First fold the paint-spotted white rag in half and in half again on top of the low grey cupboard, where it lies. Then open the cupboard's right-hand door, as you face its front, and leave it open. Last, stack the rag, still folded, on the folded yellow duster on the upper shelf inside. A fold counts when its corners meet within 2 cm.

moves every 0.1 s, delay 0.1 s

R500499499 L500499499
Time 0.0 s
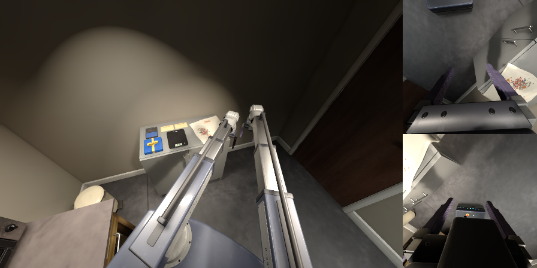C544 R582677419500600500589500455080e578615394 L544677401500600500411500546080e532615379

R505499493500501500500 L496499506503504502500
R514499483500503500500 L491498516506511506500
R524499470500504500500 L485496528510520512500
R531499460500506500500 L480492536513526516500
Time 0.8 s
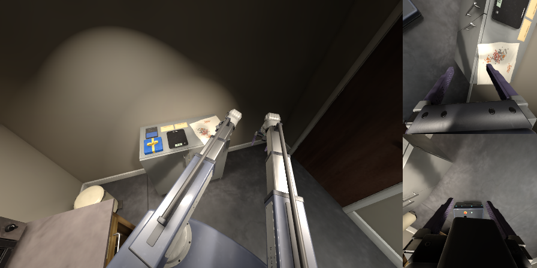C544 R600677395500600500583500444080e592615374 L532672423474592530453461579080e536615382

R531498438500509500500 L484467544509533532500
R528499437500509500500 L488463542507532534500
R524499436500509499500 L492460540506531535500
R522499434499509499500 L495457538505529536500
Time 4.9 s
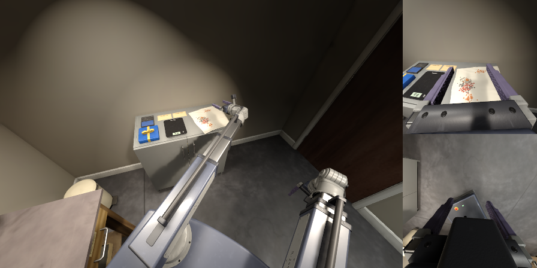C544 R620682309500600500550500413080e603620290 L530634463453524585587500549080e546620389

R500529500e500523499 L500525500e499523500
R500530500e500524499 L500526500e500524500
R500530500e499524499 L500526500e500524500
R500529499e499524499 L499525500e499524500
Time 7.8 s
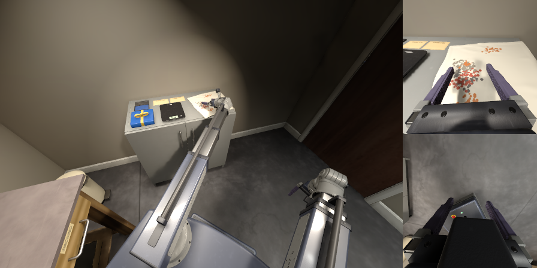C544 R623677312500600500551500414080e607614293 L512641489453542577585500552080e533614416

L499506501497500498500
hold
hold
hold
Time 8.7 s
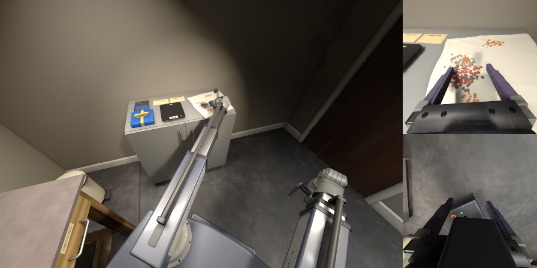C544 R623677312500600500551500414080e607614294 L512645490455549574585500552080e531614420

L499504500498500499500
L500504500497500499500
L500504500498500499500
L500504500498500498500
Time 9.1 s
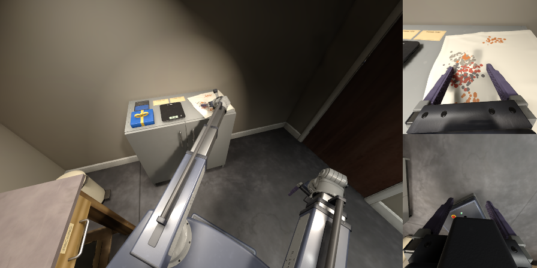C544 R623677312500600500551500414080e607614293 L512647490455552573585500552080e531614421

L500504500498500498500
L500498500500500500500
hold
L500499500
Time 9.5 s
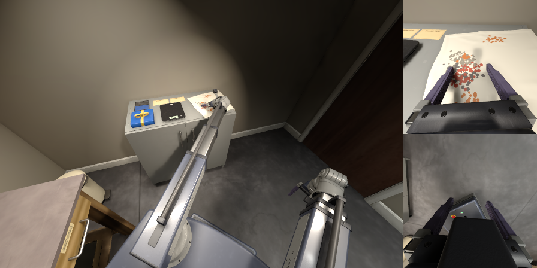C544 R623677312500600500551500414080e607614294 L511647490455552573585500552080e531614422

L500499500500500500500
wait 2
L497499500500502500500
L492499501500505500500
L485500503500508500500
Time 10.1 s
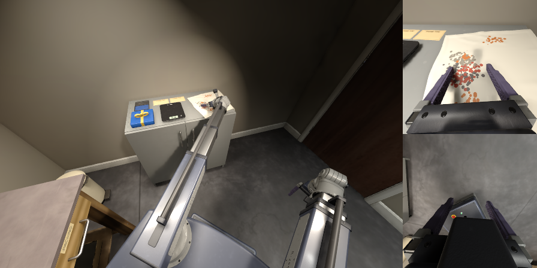C544 R623677312500600500551500414080e607614294 L511647490457552574586500551080e528614420

L481500505500511500500
L478500505500512500500
L478499505500513500500
L478499505500513500500
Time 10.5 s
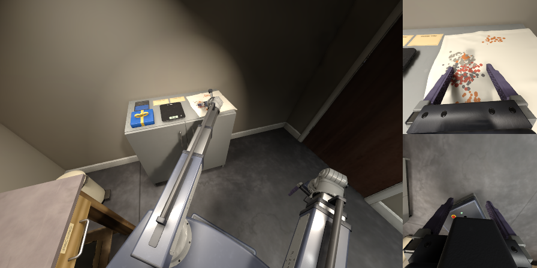C544 R623677312500600500551500414080e607614294 L504647492466552578592500539080e519614419

L479499505500513500500
L484499504500510500500
L489499503500506500500
L495499501500503500500
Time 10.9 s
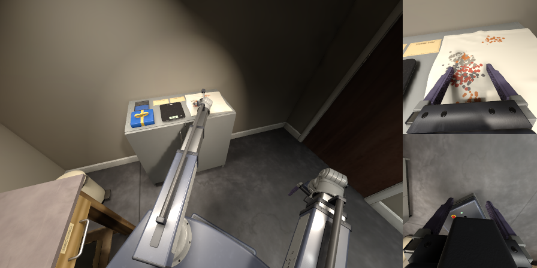C544 R623677312500600500551500414080e607614294 L497647494480552583597500523080e504614417

hold
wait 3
L500499500
hold
L501500500
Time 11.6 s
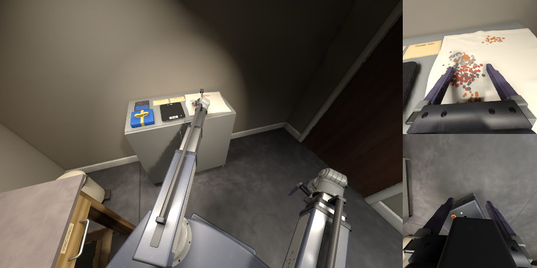C544 R623677312500600500551500414080e607614294 L495647494482552583598500521080e502614417

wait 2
L500499500
hold
L500498500501500500500
L500495501502500500500
L501489501505500501500
L500482500509500502500
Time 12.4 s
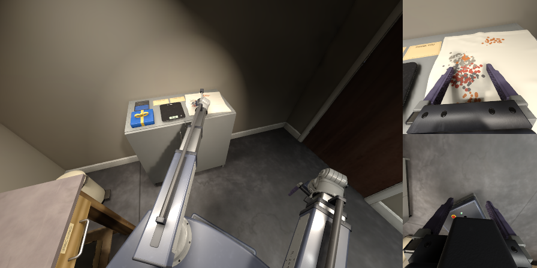C544 R623677312500600500551500414080e607614294 L496646494482550584598500521080e502614417

L508475489512500502490
L521469471515500503500
L534467455515500503480
L538470450514500503500
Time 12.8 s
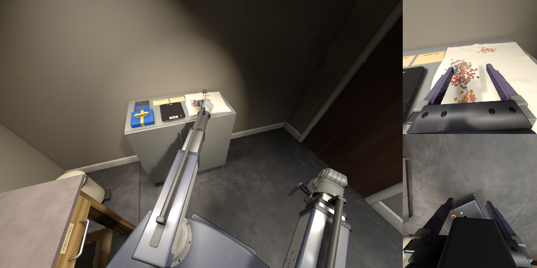C544 R624677312500600499551500414080e607614293 L501636487480535592598500521080e506614408

L540477449510500502470
L541486448506500501500
L541493447503500500477
L542497446
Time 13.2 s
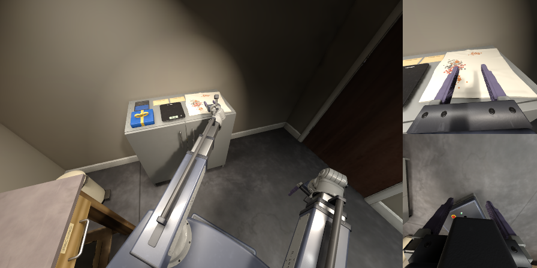C544 R623677312500600500551500414080e607614294 L518629466480523595598500521050e519614386

L539499449500500500489
L535500455
L530500462500500500496
L525499468
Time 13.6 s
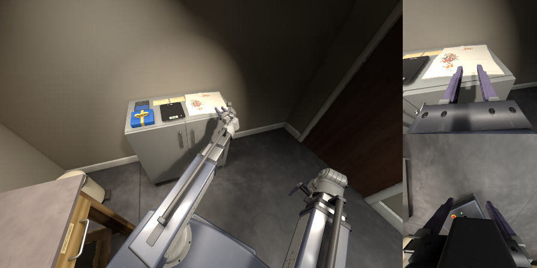C544 R623677312500600500551500414080e607614294 L535628445480522595598500521030e534614364

L517499478
L509500489
hold
hold
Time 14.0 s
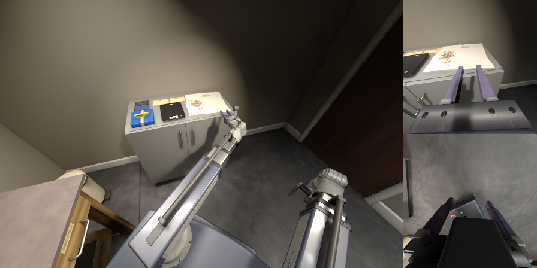C544 R623677312500600500551500414080e607614294 L539628439480522595598500521030e538614359

hold
hold
L505500511
L511500522499501500500
L518503534498501500500
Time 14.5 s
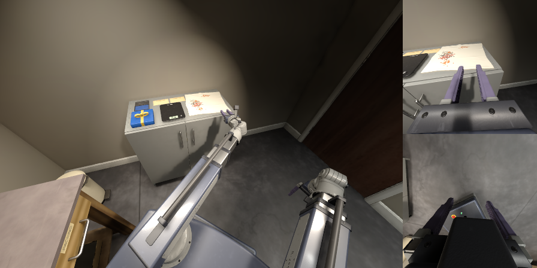C544 R623677312500600500551500414080e607614294 L541628442480523595598500521030e538614360

L521506540497501500500
L522510543495501499500
L521514543493501498500
L518523539489501498500
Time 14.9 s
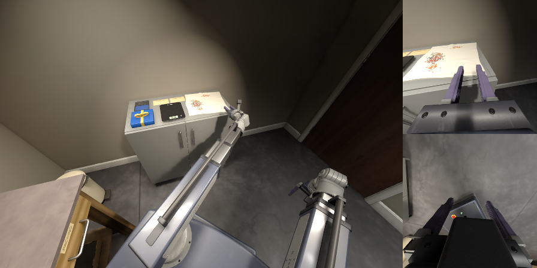C544 R623677312500600500551500414080e607614294 L549632458481528594598500519030e546614376

L514530533485501497500
L508530521485501497500
L502524510487501497500
L499516502491500498500
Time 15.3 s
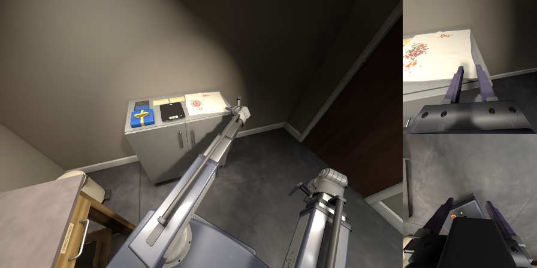C544 R623677312500600500551500414080e607614293 L554643469484545588598500518030e551614392

L499510500494500499500
L500506500
L500503500498500500500
L500501500499500500500
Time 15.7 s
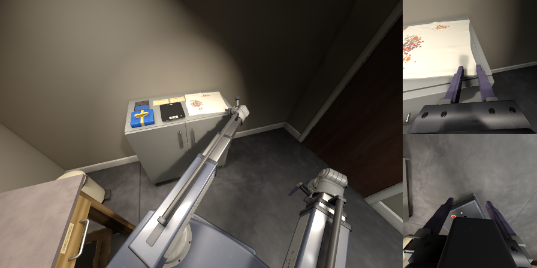C544 R623677312500600500551500414080e607614294 L553647470484552584598500518030e550614396

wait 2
L498500499500500500490
L497500499500500500490
L496500499500500499490
L496500499
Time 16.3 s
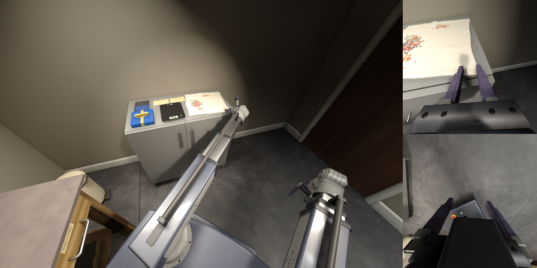C544 R623677312500600500551500414080e607614294 L553647470484552584598501518030e550614396

L495500499
L496500500500500500490
L496500500500500500490
L496500500500500500494
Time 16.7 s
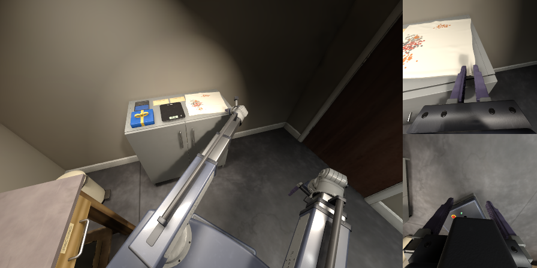C544 R623677312500600500551500414080e607614294 L551647470485552584598500518012e548614395

L497500500500500500495
L498500500
hold
hold
hold
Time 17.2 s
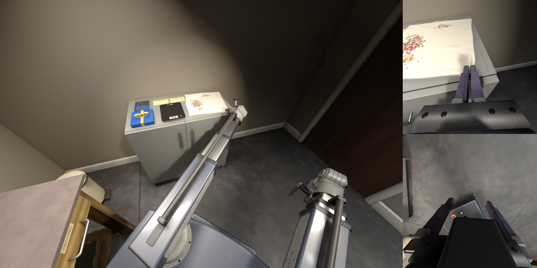C544 R623677312500600500551500414080e607614294 L551647469485552584598500518004e548614395

L498493499504497497500
L496485499509495493500
L493477498514493488500
L489472497516491484500
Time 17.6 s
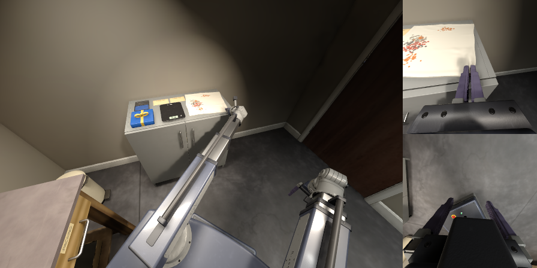C544 R623677312500600500551500414080e607614294 L550643469484547587597492522004e547614394

L482468495519491481500
L474467494519491479500
L465468493519492477500
L459471492517493475500
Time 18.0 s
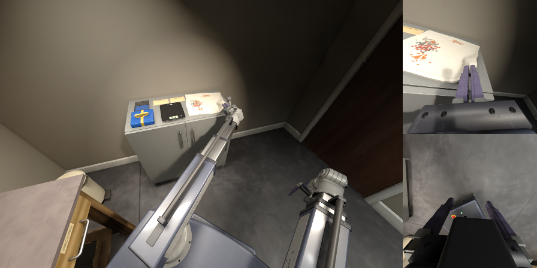C544 R623677312500600500551500414080e607614294 L542632467483528594588461528004e541614387

L453477491515494473500
L448482490513494472500
L444489489510495471500
L443495489507495471500
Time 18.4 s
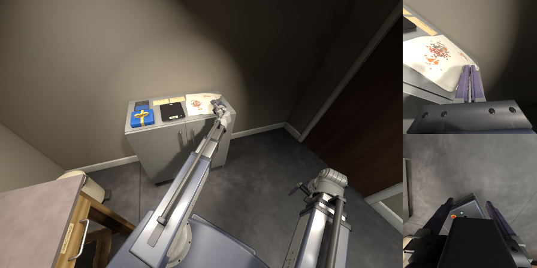C544 R623677312500600500551500414080e607614294 L522624463482515597564427523004e525614380

L443503490503495470500
L448510491500495470500
L453517491497494470500
L459521492495493471500
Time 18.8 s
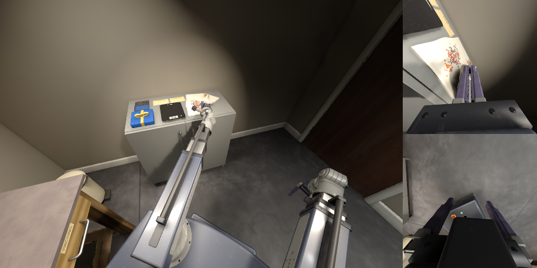C544 R623677312500600500551500414080e607614294 L498627459483520596521405524004e502614374

L467525494492494476500
L475528495489495482500
L483530497487496489500
L490528498486498495500
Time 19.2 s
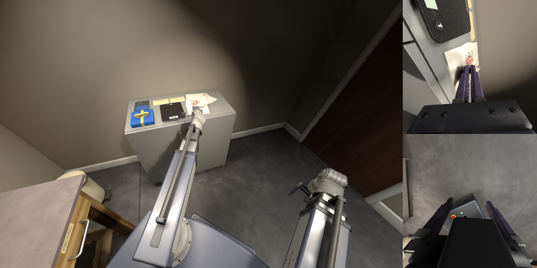C544 R623677312500600500551500414080e607614294 L487638457483538591493407537004e493614375

L495518499491500498500
L498508499
L500502499499500500500
hold
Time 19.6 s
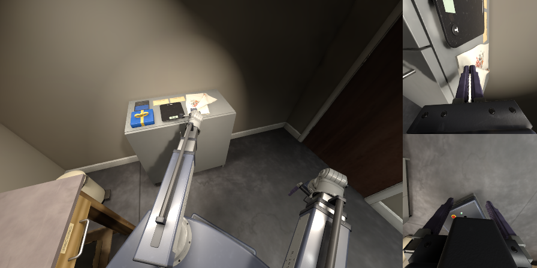C544 R623677312500600500551500414080e607614294 L486643456484545588491411544004e492614376

hold
L500499500
L499499500500500500516
hold
L498499500
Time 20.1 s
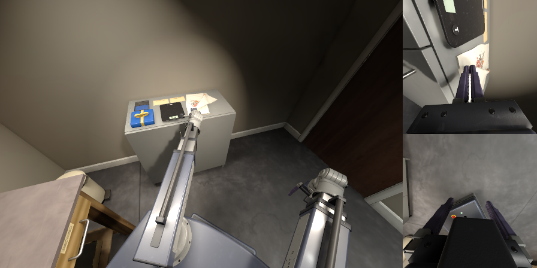C544 R623677312500600500551500414080e607614294 L486643456484545588492411545009e492614377

L498499499
L498499499
L497498499
L494497499501500500500
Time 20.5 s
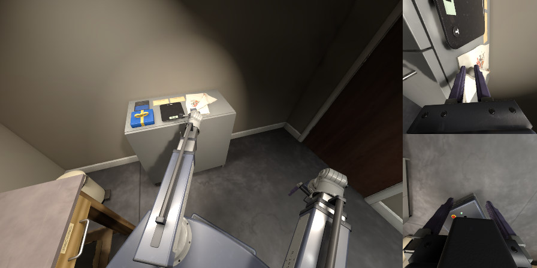C544 R623677312500600500551500414080e607614294 L485643456484545588492411545020e491614376

L490495498502500501500
L487491498504500501500
L486486497506500501500
L487480497509500501500
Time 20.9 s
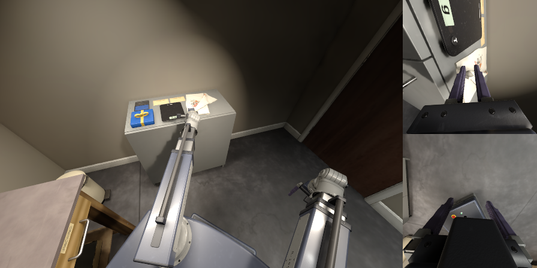C544 R623677312500600500551500414080e607614294 L480640455484541590493409540020e487614374

L490473498512500502500
L503474502511503509503
L521482509505506521500
L537490514499508531500
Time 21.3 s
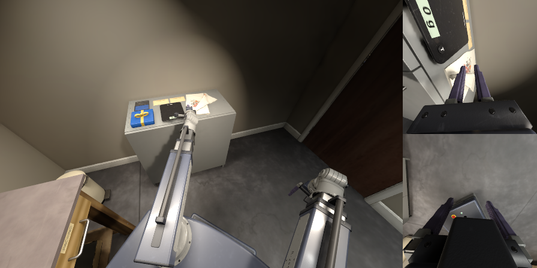C544 R624677312500600500551500414080e607614294 L479632455483528595502404528020e486614371

L543494517497509535500
L544495516496509535500
L545495517496509534500
L547496517496509534504
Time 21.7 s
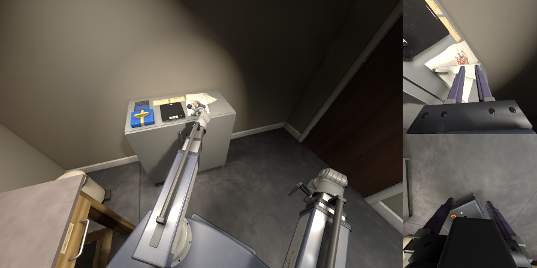C544 R623677312500600500551500414080e607614294 L496629462482524595549418530023e500614377

L549497518495508534500
L552498518495508534500
L553499519494508534500
L551500518494508532500
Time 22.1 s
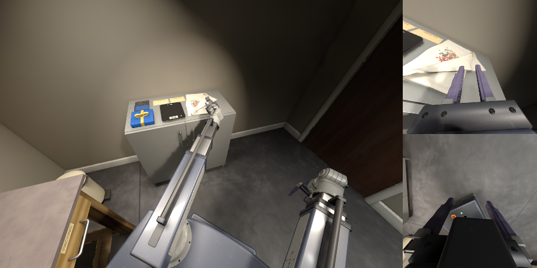C544 R623677312500600500551500414080e607614294 L519629471482523596587458526027e521614387

L548500517494508529500
L541501514495507524503
L535501512496505520500
L525500509497503514500
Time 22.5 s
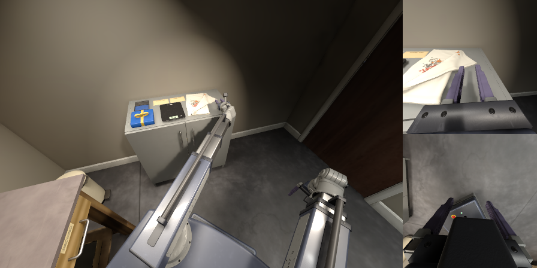C544 R623677312500600500551500414080e607614294 L536629477482524595598494520027e536614395

L512500504498502507500
hold
L499499499
hold
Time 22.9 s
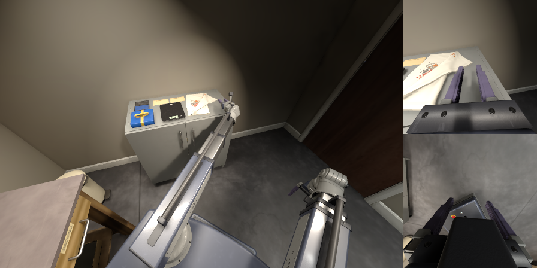C544 R623677312500600500551500414080e607614294 L540630478482525595598501518030e539614396

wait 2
L500499500
L499499502
L496499512500501500500
L491500524500503500500
L486502536499505500500
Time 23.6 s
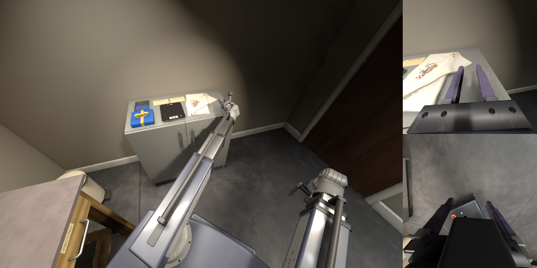C544 R623677312500600500551500414080e607614294 L539630481483525595599500517030e537614400

L484504544498506500500
L482508548496506499500
L483512548494506499500
L485520544490505499500
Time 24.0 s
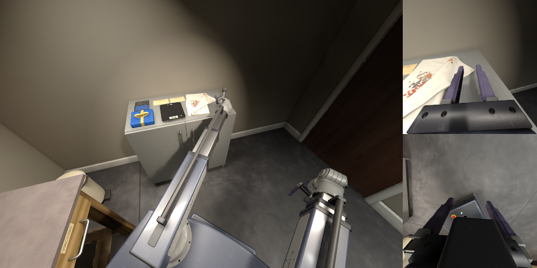C544 R623677312500600500551500414080e607614294 L533632496490528595599500510030e530614413

L489527538486504499500
L494528524486503499500
L497524512487501500500
L500517502490500500500
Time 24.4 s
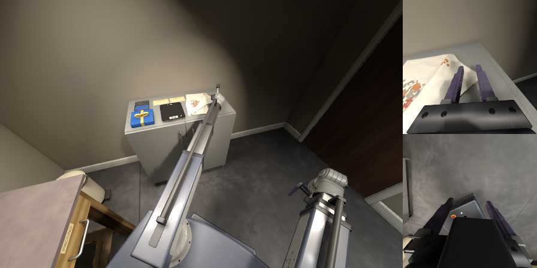C544 R623677312500600500551500414080e607614293 L528641512496543590600500505030e523614431

L500511500494500500500
L500505499496500500500
L500503499
hold
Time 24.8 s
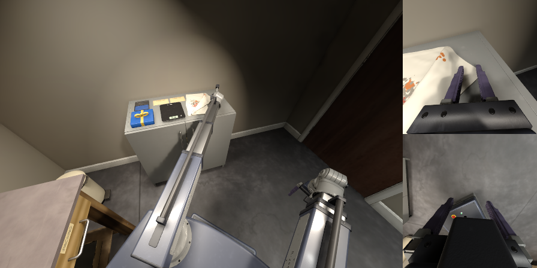C544 R623677312500600500551500414080e607614293 L528647513496552585600500504030e523614435

hold
L499500500500500500492
L497500500500500500490
L496500499500500500490
L495500499500500499490
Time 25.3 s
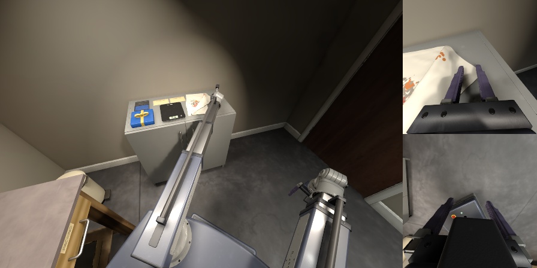C544 R623677312500600500551500414080e607614294 L528647513496552585600501504026e523614435

L496500500500500499490
L496500500500500500492
L496500500500500500495
L495500500
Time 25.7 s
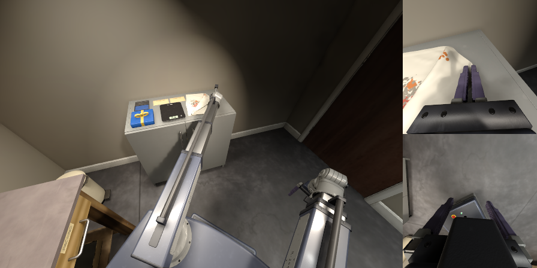C544 R623677312500600500551500414080e607614294 L526647512497552585600500504006e522614435

hold
hold
hold
L499500500499500500490
